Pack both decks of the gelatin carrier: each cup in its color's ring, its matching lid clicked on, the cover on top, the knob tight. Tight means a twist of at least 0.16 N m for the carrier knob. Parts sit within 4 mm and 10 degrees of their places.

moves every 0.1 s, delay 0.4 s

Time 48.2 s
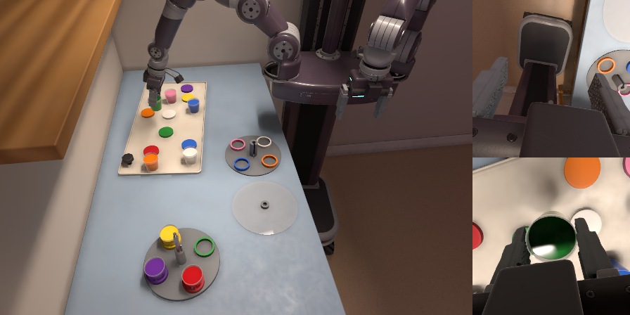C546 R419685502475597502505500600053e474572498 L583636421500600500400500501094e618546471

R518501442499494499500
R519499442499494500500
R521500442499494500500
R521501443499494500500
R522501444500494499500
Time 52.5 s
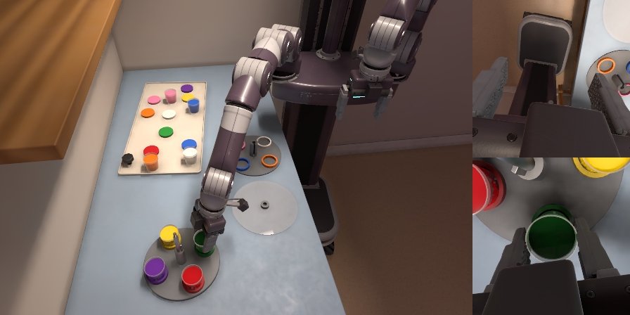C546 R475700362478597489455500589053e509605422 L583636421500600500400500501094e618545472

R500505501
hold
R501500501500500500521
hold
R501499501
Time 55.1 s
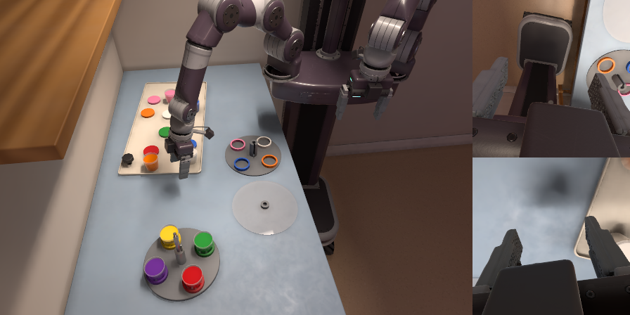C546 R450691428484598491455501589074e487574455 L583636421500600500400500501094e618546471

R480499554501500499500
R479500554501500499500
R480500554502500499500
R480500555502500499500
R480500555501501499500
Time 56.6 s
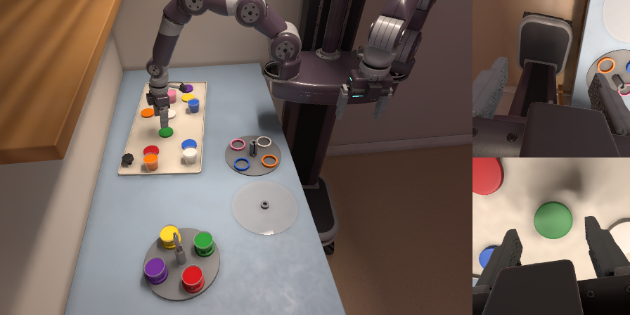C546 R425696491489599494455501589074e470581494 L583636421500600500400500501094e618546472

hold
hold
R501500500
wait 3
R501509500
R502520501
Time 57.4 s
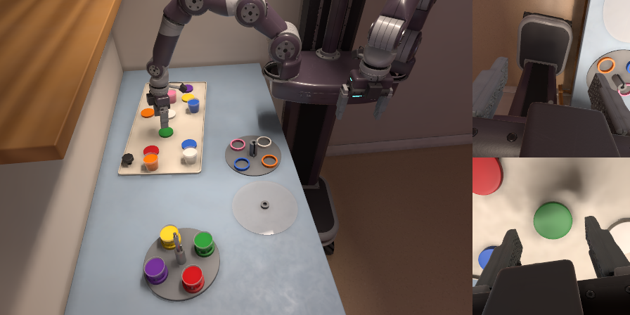C546 R425696491489599494455500589074e470581494 L583636421500600500400500501094e618546472

R503527501
R502526500
R501520499
R501512499
R501506500
R501504501
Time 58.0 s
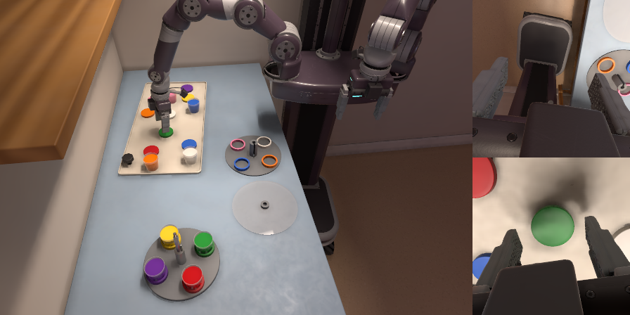C546 R426705491489599494455500589074e467589494 L583636421500600500400500501094e618546472

R501502501
hold
hold
R501499500500500500470
hold
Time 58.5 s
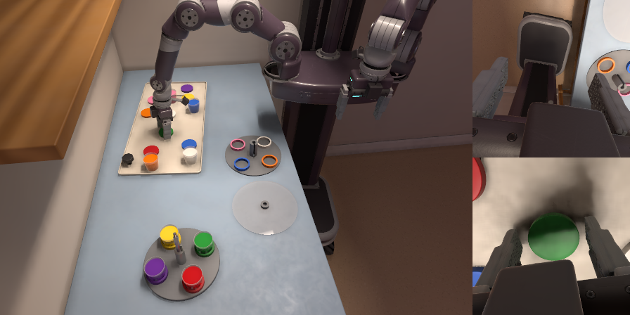C546 R426711491489599494455500589074e465593494 L583636421500600500400500501094e618546472

hold
hold
R501497500
R501490500
R501481497
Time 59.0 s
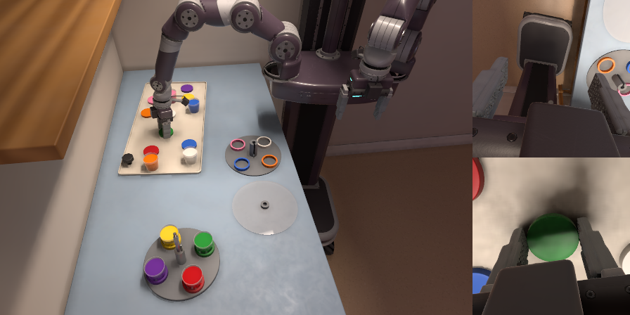C546 R426711491489599494455500589058e465593494 L583636421500600500400500501094e618546472

R506474486500498500500
R511472472500496500500
R516477459500494500500
R519484450500492500500
R521489446500491499500
R522492445500492499500
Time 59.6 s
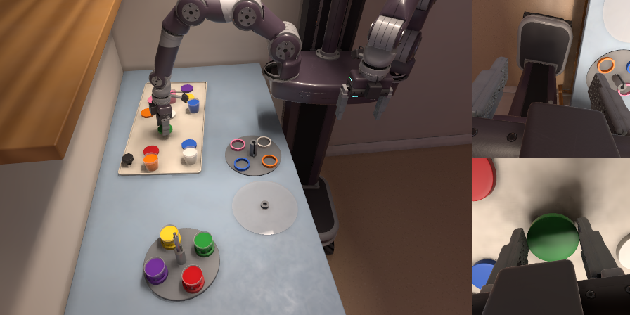C546 R427703487489599494453500588058e469584490 L583636421500600500400500501094e618546472

R521492446499492500500
R521492447499491500500
R521490447499491499500
R522490447499491499500
R523491447499492500500
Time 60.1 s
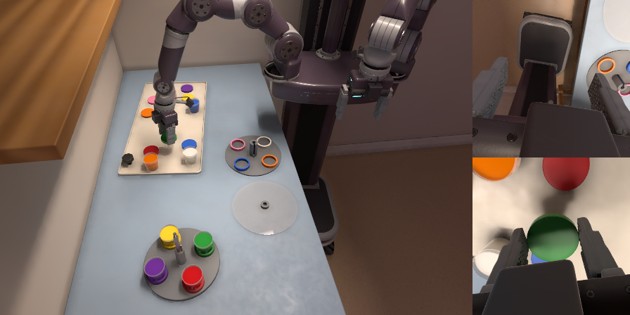C546 R437696461490599494442499581058e476578473 L583636421500600500400500501094e618546471

R523493446499492500500
R522493445499491499500
R521492445499491499500
R521491445499491500500
R522491446499491500500
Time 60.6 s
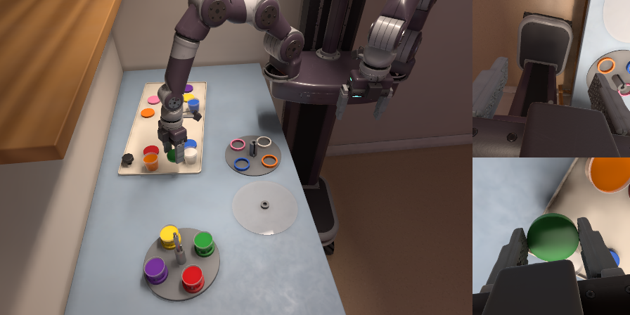C546 R448692433491599492430499572058e485576457 L583636421500600500400500501094e618546471

R522491447499492500500
R522491447499492500500
R520491447499491500500
R520492447499491499500
R520492446499492499500
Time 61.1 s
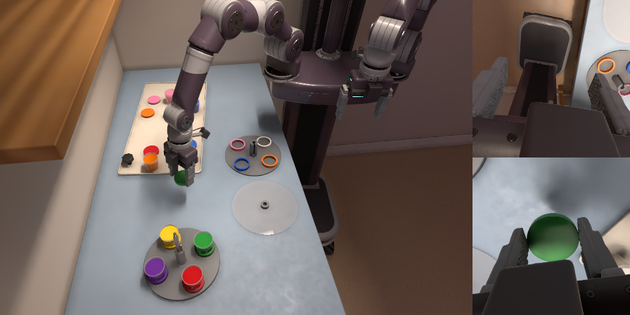C546 R458688404492599491420499560058e494578442 L583636421500600500400500501094e618546472

R521493447499492500500
R520497452499492500500
R518502460499493500500
R513507472499495500500
R508510483
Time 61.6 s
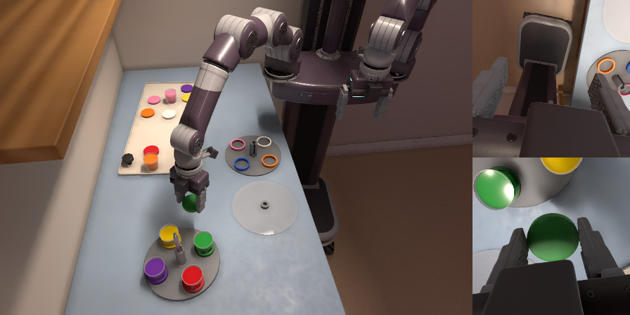C546 R468684376494599490412500547058e502588430 L583636421500600500400500501094e618546472

R504507493
hold
R501499501
hold
R501501501
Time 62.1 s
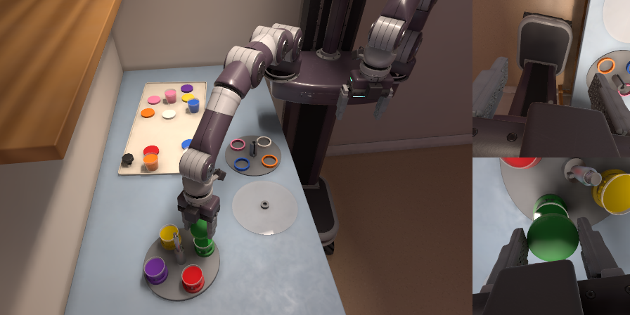C546 R475687360495599490408500539058e505601423 L583636421500600500400500501094e618546472

R501508502
R501517502
R501521502
R501519501
R501514501
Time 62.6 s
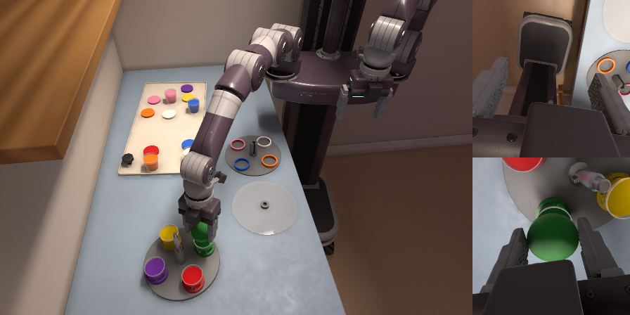C546 R475687360495599489408500539058e505602423 L583636421500600500400500501094e618546472

R501510502
R501508501
R501508501
R501509501
R501511501
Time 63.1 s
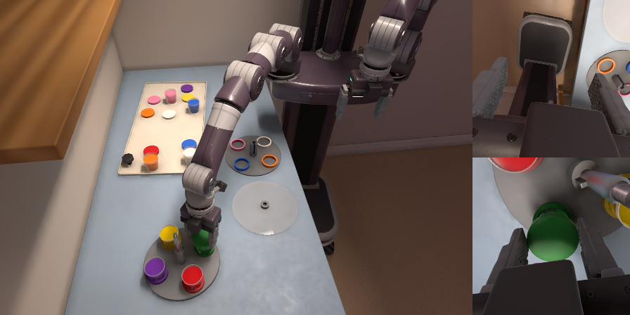C546 R475697360495599489408500539058e504608422 L583636421500600500400500501094e618546472

R501510501500500500500
hold
hold
R501506501
R502504500500500500516
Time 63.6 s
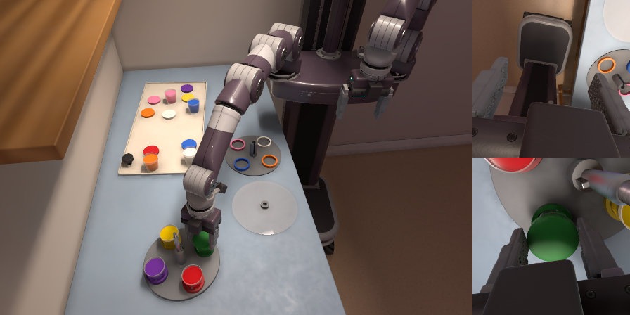C546 R475698361495599489408500539058e504610422 L583636422500600500400500501094e618546471

R502503500
R501501500500500500500
hold
R501495502
R501487502
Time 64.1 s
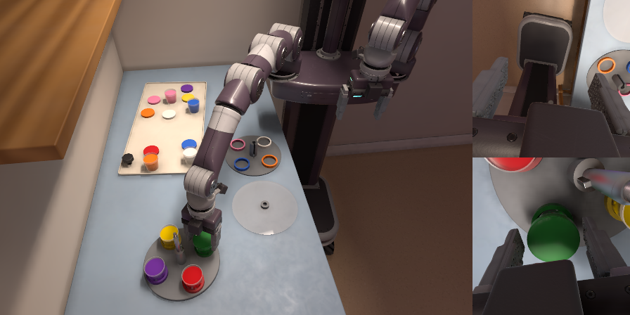C546 R475700360495599489408500539074e504610422 L583636421500600500400500501094e618546471

R500479505
R498474519500501500500
R496474536501503499500
R494481549502504499500
R492490555502505499500
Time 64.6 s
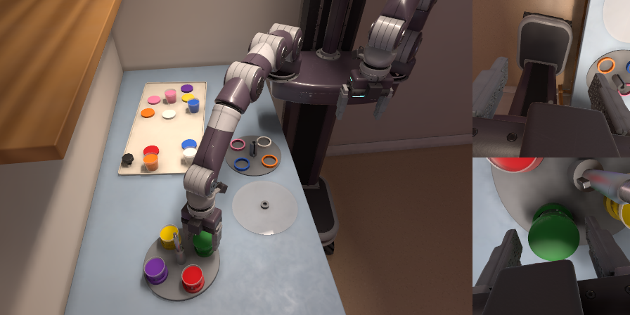C546 R475694362495599489408500539074e504605423 L583636421500600500400500501094e618546472

R491497559502505499500
R491499560503505499500
R492500560503505499500
R492500560503505499500
R491500560502506499500
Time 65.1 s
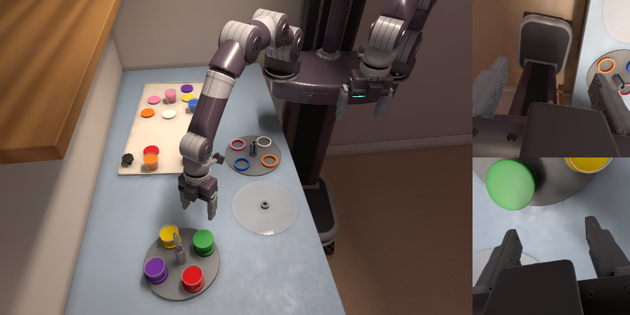C546 R471688388495599490412500547074e501584434 L583636421500600500400500501094e618546472

R490500560502506499500
R490500559503505499500
R490500558503505499500
R490501559502505499500
R491501560501505500500
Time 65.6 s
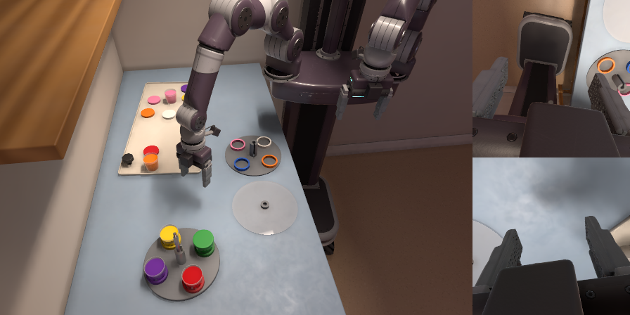C546 R466688416496600493416501555074e495573448 L583636421500600500400500501094e618546471

R492501560501506501500
R491501559500506501500
R490501557500505501500
R490501557500505501500
R490500558500506502500
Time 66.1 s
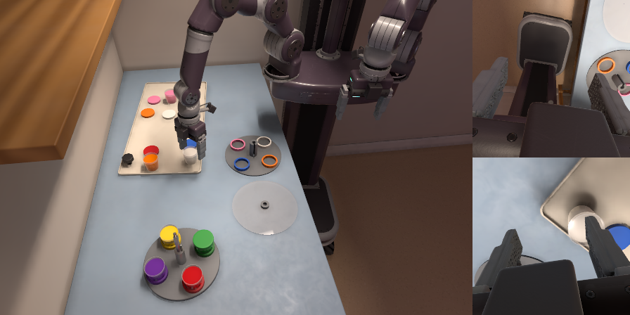C546 R460689449497600495422500563074e489569464 L583636421500600500400500501094e618546471

R492499560499506502500
R492499559499505502500
R490500558499505502500e494501540 Le500501500
R489501558499506503500e496503540
R489502559499506503500e499506540
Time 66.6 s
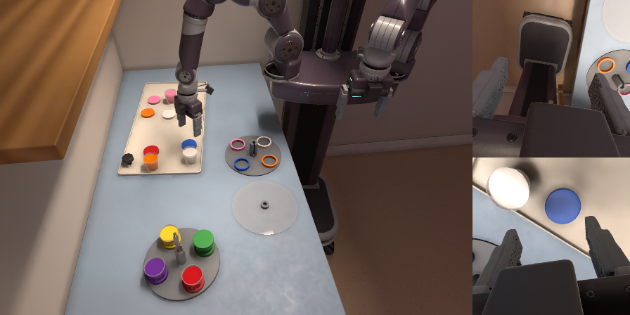C546 R455689476494600493428501570074e485567485 L583636421500600500400500501094e618546471

R490502559499506503500
R490500558499505503500
R489500558499505503500
R488501558499506503500
R489502559499506503500
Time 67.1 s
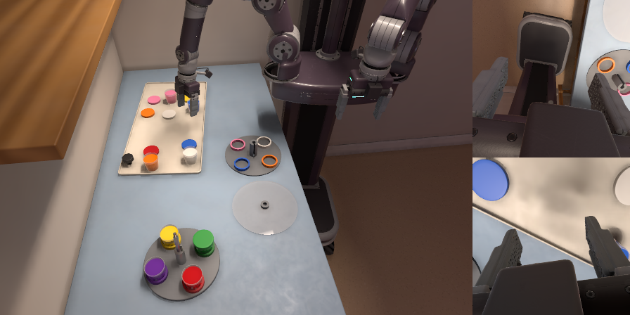C546 R449690506489599490435501576074e485570506 L583636421500600500400500501094e618546472

R490502558499505503500
R492505553499505503500
R494509545499505503500
R497511532
R499512519
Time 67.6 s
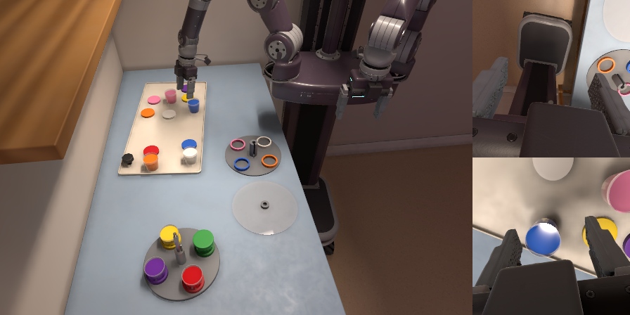C546 R443691539482598487444501583074e486576524 L583636421500600500400500501094e618546472

R499508509501501501500
R500502502 L501500499
hold
hold
hold
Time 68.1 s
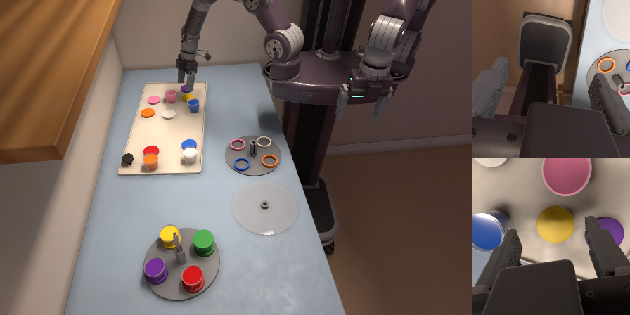C546 R441696551480597487447501585074e486584534 L583635422500600500400500501094e618546472

hold
R501510499
R501521499
R501527498
R501526499
R501520500
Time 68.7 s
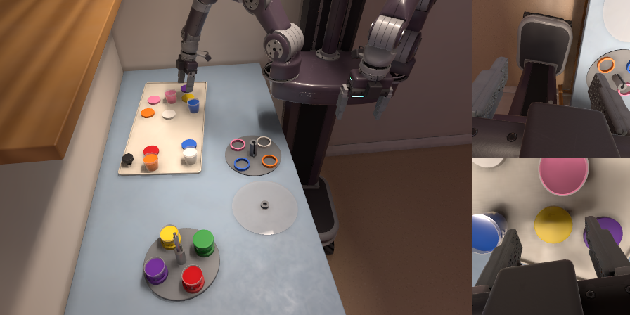C546 R441696551479597487447500585074e486585534 L583635422500600500400500501094e618546472

R501512500
R501507500
R501505500
hold
hold
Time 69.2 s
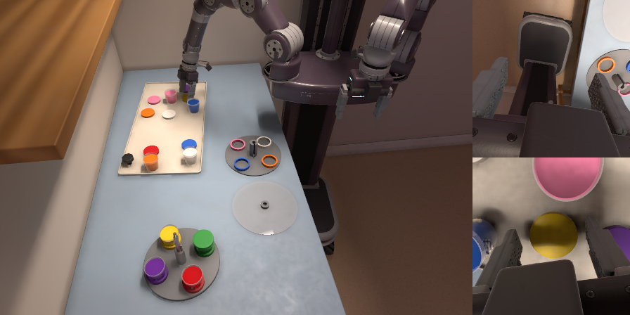C546 R441709551480597487447500585074e483594536 L583635422500600500400500501094e618546472

R501499499500500500469
R501499499
hold
hold
R501497499
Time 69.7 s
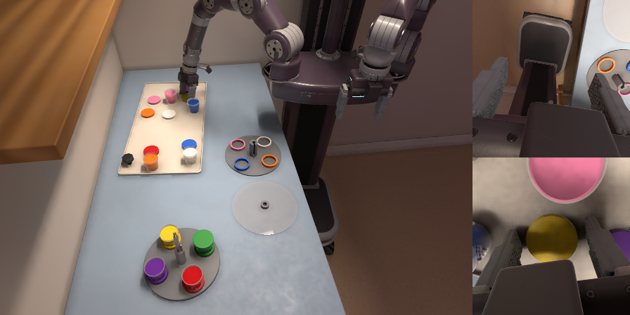C546 R442711551480597487447500585070e483596536 L583636422500600500400500501094e618546472

R500489499
R500478498
R501464494500498500500
R502456486500496500500
R503460470500495500500
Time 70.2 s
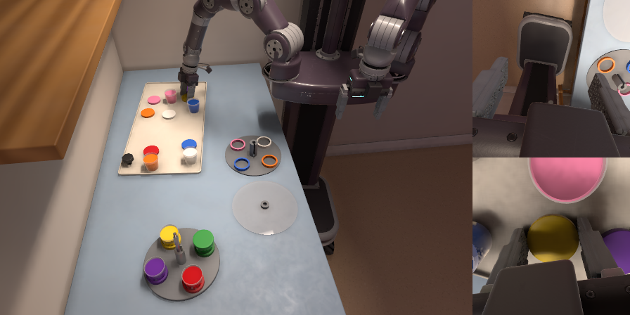C546 R441709551480597487447500585058e483594536 L583636422500600500400500501094e618546472

R503471455500494500500
R503483444499493500500
R503492439499492499500
R504496439499492499500
R504496441499493500500
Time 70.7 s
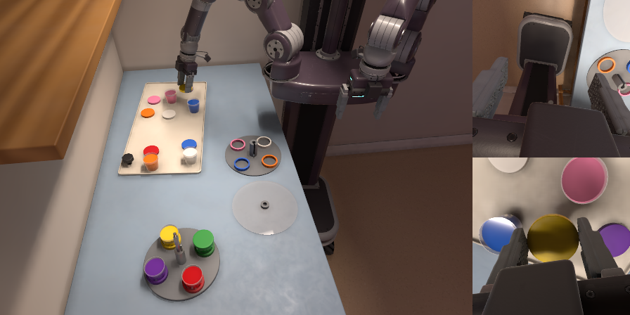C546 R442691540480597487442499581058e487578526 L583636422500600500400500501094e618546472

R505496442499493500500
R506496442499493500500e497493468 Le500501500
R506497442499493500500
R504498442499493500500
R504498440499492500500
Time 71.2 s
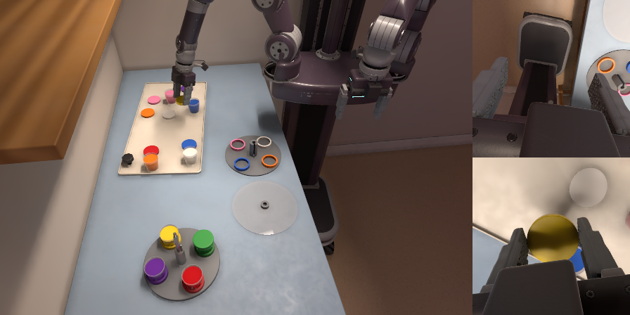C546 R443688509482597485432499573058e487572509 L583636421500600500400500501094e618546472

R503497440499492500500
R503495440499493500500
R503495441498493500500
R503495441498493500500
R503495441499492500500
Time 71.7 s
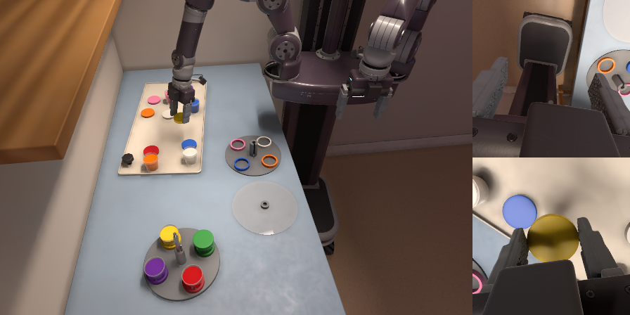C546 R445687478484597483423499564058e486569491 L583636421500600500400500501094e618546472

R503495441499493500500
R503496442499493500500
R503495442499493500500
R502494442499493500500
R503495441499493500500
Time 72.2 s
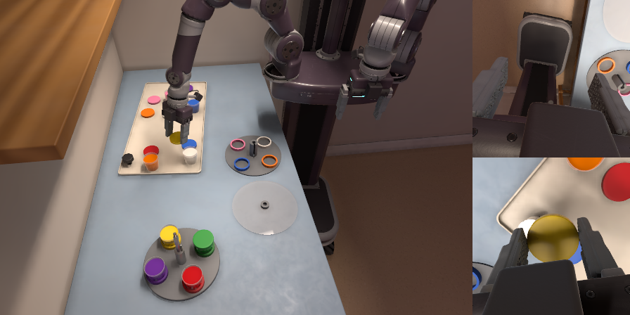C546 R447686448487597481416499554058e486569472 L583636421500600500400500501094e618546472

R504496441499493500500
R504496441499492500500
R504496442499492500500
R503496442499493500500
R502496442499493501500
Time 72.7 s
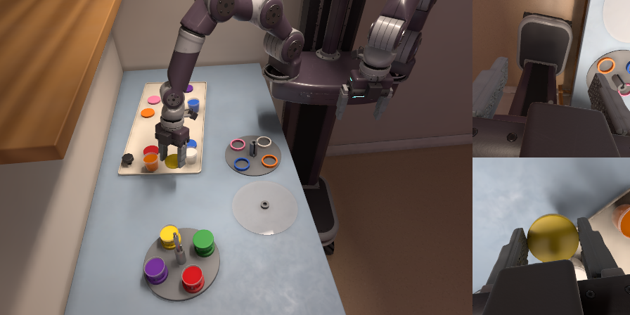C546 R448684417490597479410500543058e488573455 L583636421500600500400500501094e618546472

R503496442498493501500
R503497442498493500500
R503500446499494500500
R504505454499494500500
R503509469
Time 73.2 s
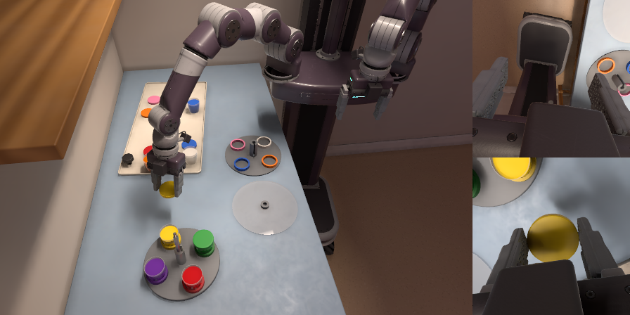C546 R449682384493597478405500530058e490584441 L583636421500600500400500501094e618546472

R502510482499498501500
R502506492
hold
R501498501499500500500
hold
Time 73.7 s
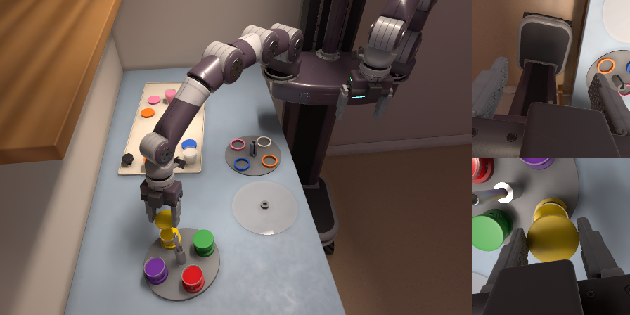C546 R450686367494597477403500523058e491602431 L583636421500600500400500501094e618546472

hold
R501499501
hold
hold
hold
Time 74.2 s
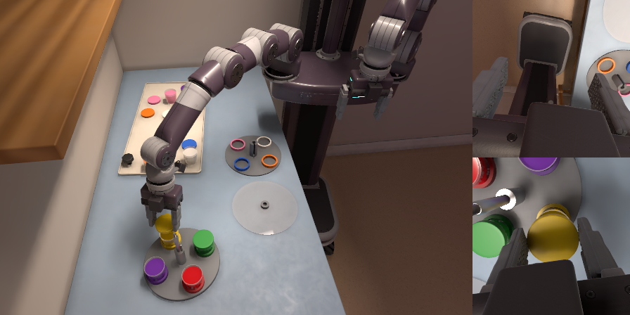C546 R450687366494597476403500523058e491603431 L583636421500600500400500501094e618546472

R501498502
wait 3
R502508500
R503517500
R502521500
R501519501
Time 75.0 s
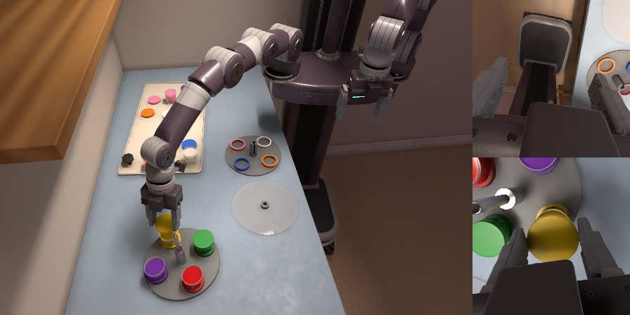C546 R450687366494597476403500523058e491603431 L583636421500600500400500501094e618546472

R501514501
R502510501
R502508501
R502507501
R502508501
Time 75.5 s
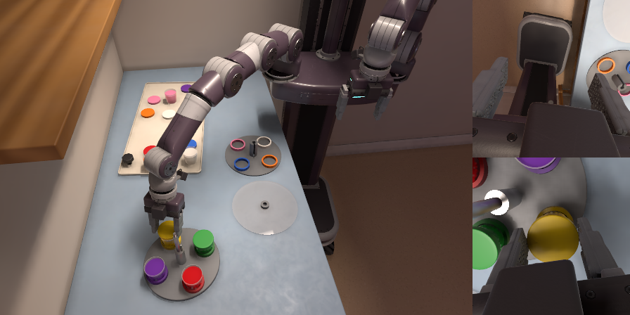C546 R450697366494597477403500523058e491610430 L583636421500600500400500501094e618546472

R502509501
R502509501
hold
hold
R502506500
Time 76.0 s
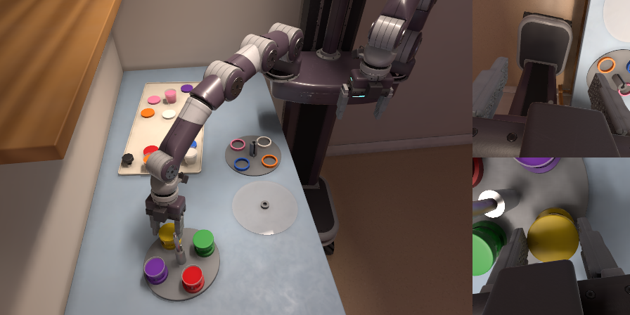C546 R450698366494597476403499523058e491613430 L583636422500600500400500501094e618546472

R502504500501500499516
hold
R501500499
hold
R502494503
R501488503
R500480504
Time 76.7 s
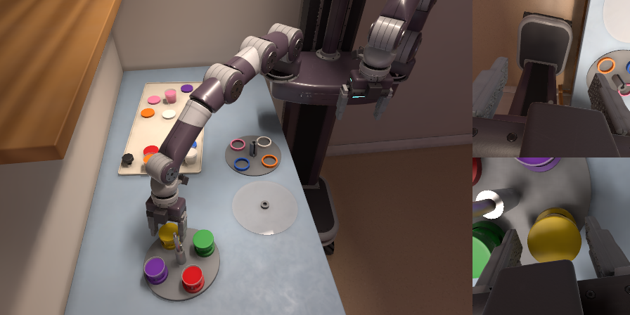C546 R451700365495597477403500523074e491614430 L583636421500600500400500501094e618546472

R499476517500504500500
R498475532501508500500
R498482545502513499500
R498491553503517499500
R498497557504519498500
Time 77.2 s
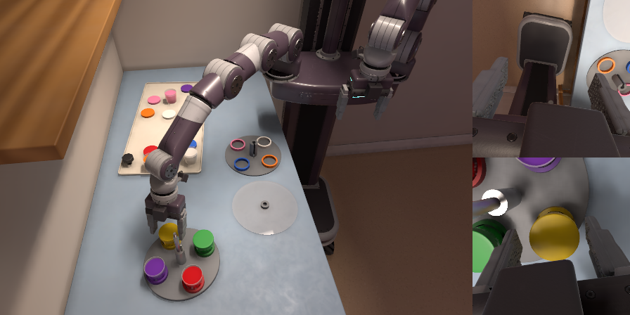C546 R450694367494597477403500523074e491605431 L583636421500600500400500501094e618546472

R498500558504519498500
R497501558504519498500
R497500558504519498500
R498499559503519498500
R499500559503519498500
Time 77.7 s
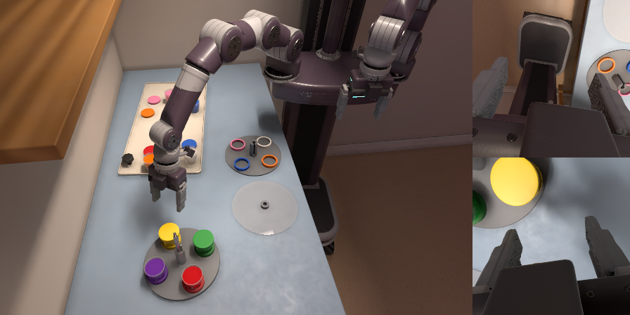C546 R449689395490598483415500552074e489585442 L583636421500600500400500501094e618546472

R499500558503519497500
R498500557503519497500
R498500556503519497500e489489524 Le500501500
R498499556503520497500
R498499557502520497500
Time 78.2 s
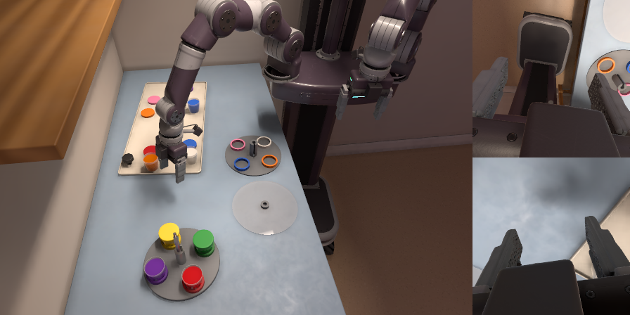C546 R447689424489599491437501578074e486576455 L583636421500600500400500501094e618546472

R498500557502519498500
R498500557502519498500
R498500556501519498500
R498499557501520498500
R499500558501520498500
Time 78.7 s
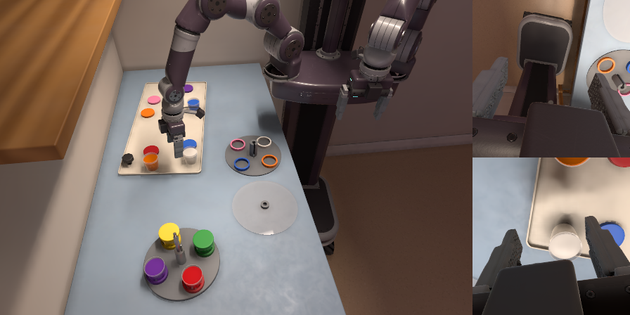C546 R446689453492600497468501595074e481571469 L583636421500600500400500501094e618546472

R499499558501519499500
R498499558501519499500
R498499558501520500500
R498500558501520501500
R497500557502519501500
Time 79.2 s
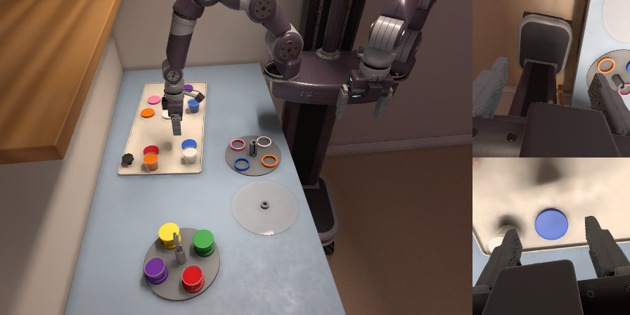C546 R445689480495600499499501600074e478569487 L583636421500600500400500501094e618546472

R497500557502519501500
R497501557502520502500
R498501557502519502500
R498501557502519501500
R498500556502520501500
